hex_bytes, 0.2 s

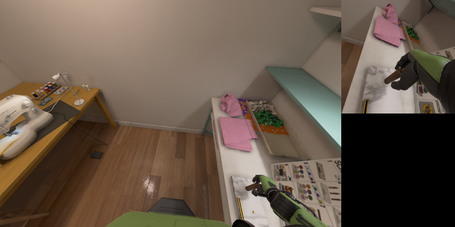R 452 712 116, 0 100 -1, 57 0 82, 39, tips 15 19 125, 24 74 125, 6 74 126, -10 40 66. Base. Head 5 48. Camera 1578, 0 74 67, 100 0 0

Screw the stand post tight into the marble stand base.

80880A80A819801618971800800800800800800800800800800800800800800800800800
